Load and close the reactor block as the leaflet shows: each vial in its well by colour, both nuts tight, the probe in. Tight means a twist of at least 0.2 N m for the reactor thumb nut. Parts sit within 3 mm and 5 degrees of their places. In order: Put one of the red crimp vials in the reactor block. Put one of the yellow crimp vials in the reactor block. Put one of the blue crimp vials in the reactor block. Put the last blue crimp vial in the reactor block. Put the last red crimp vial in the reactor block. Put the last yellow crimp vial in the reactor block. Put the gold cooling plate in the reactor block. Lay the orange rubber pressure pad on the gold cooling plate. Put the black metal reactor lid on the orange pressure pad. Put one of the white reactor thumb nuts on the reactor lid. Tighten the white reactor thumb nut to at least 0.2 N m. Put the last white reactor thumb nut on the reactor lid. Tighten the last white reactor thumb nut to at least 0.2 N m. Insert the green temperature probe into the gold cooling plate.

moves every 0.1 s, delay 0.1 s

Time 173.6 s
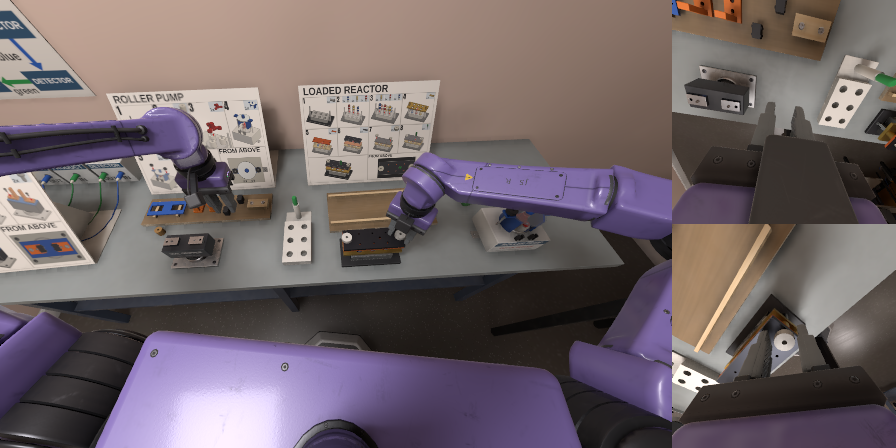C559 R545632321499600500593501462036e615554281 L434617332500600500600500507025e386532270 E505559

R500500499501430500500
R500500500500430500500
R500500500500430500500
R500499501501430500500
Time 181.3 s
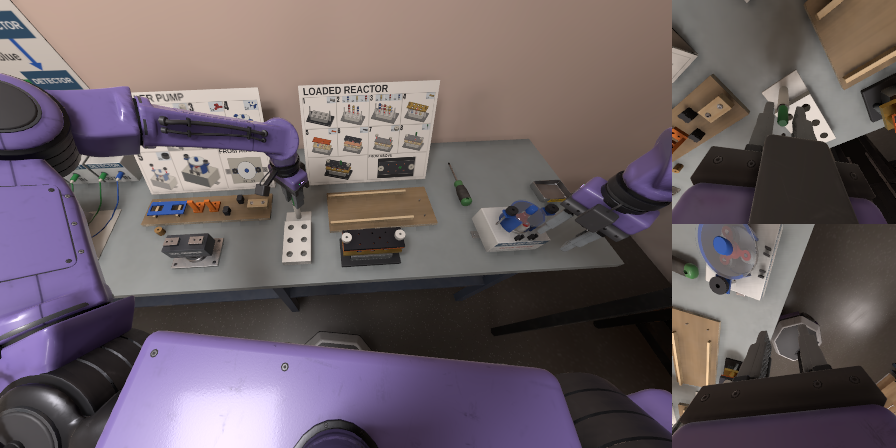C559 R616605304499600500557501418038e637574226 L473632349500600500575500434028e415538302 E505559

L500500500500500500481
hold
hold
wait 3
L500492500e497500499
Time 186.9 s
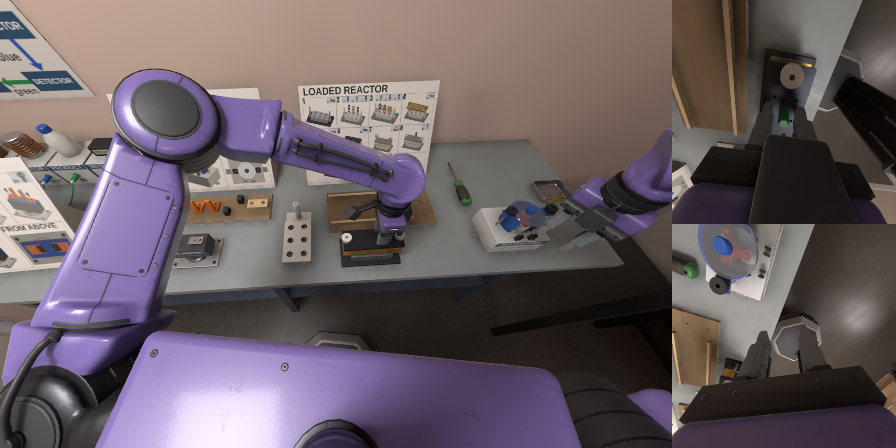C559 R616605304499600500557501418038e637574226 L532631320500600500507500400030e457541307 E505559

L499499500
L499493500
L499484500e495495499
L498469499e492488496
L495457497e487481493
L483453492e476474489
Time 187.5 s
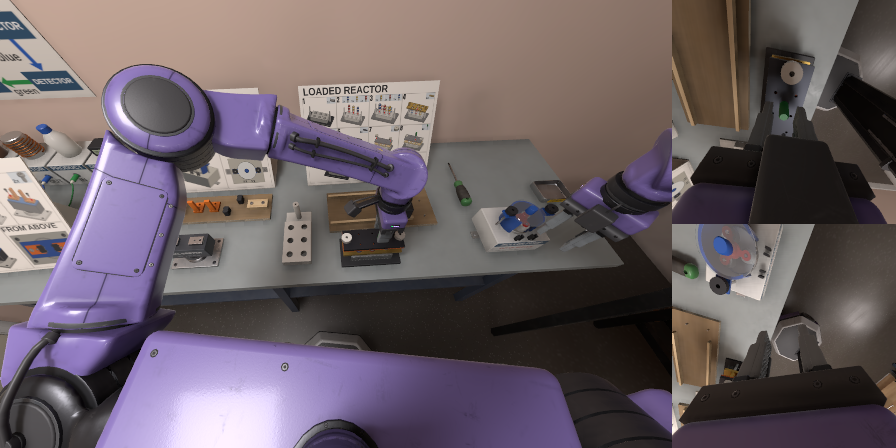C559 R616605304499600500557501418038e636574226 L531624320500600500507500400030e454537306 E505559

L470457486e465473488
L456468480
L449477477
L445483475
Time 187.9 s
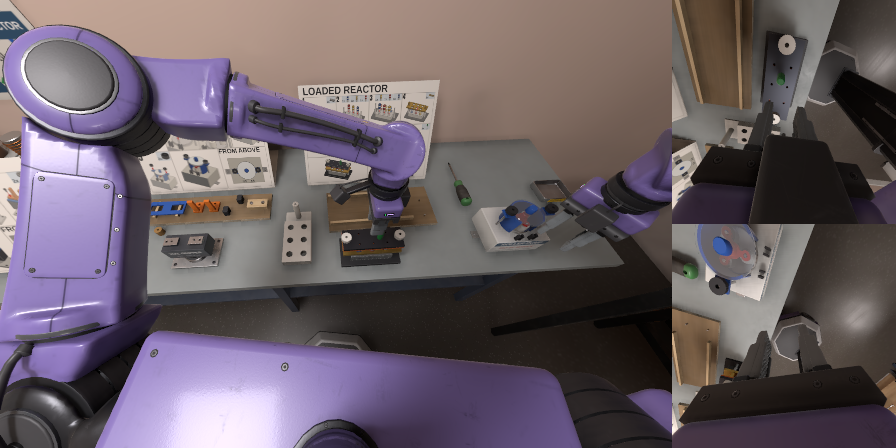C559 R616605304499600500557501418038e636574226 L521610315501600501507500400030e440528302 E505559

L445485474e446487482
L450486476e450492482
L457489479
L469492485
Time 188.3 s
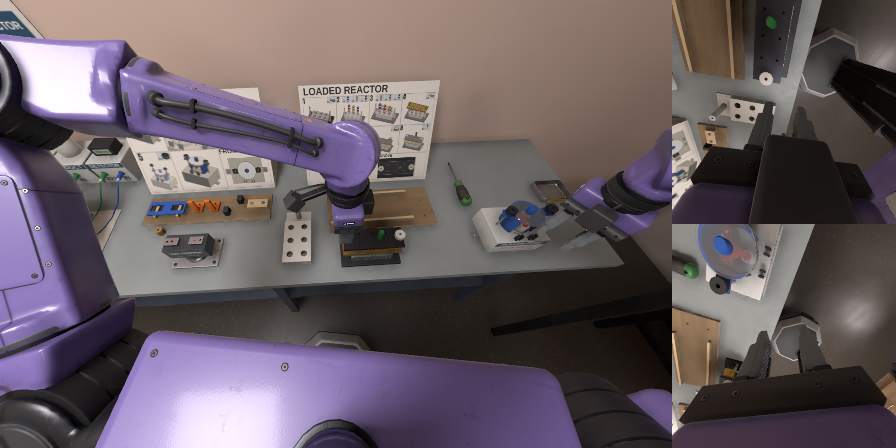C559 R616605304499600500557501418038e637574226 L505606307501600501507501400030e426524297 E505559

L479495490
hold
L496499498
L499500500
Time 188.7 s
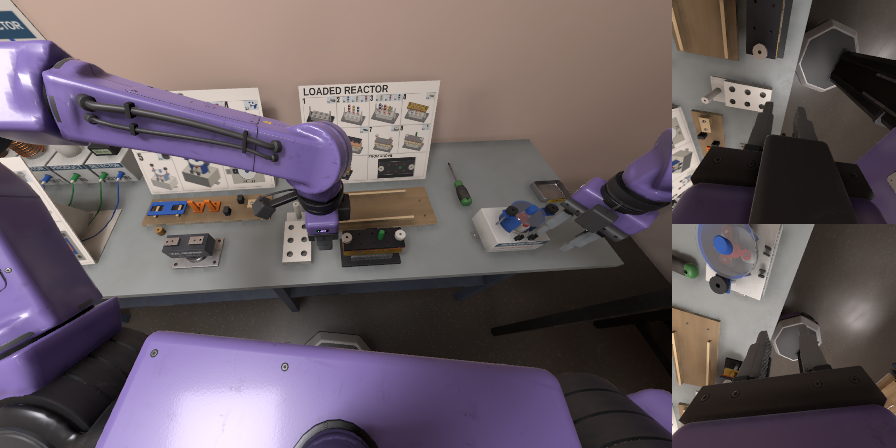C558 R616605304499600500557501418038e637574226 L497603303501600500507500400030e417524292 E505559

hold
hold
hold
hold
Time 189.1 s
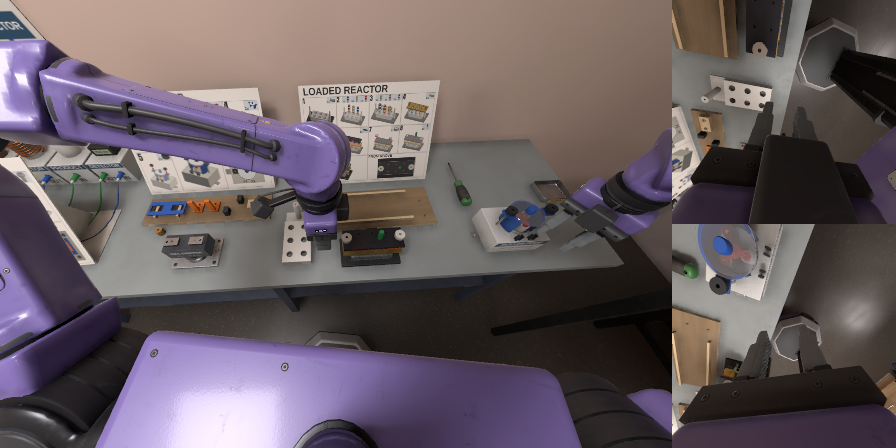C559 R616605304499600500557501418038e637574226 L496603303500600500507500400030e417523292 E505559

hold
hold
hold
hold
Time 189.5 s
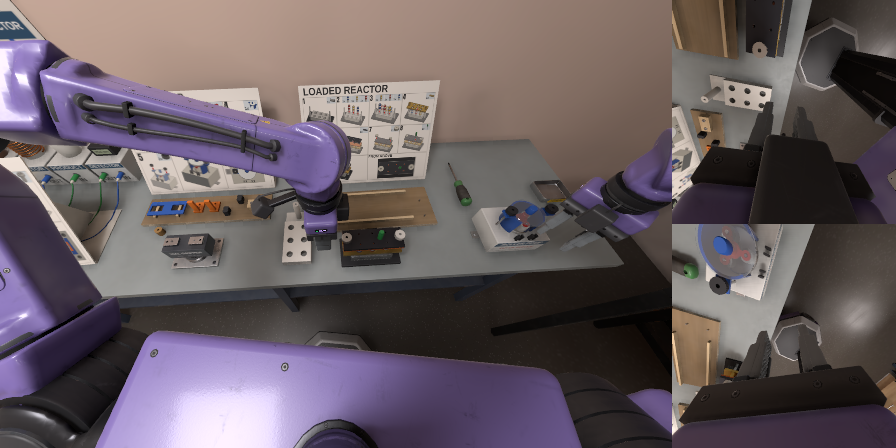C559 R616605304499600500557501418038e637574226 L496603303500600500507500400030e417523292 E505559

done
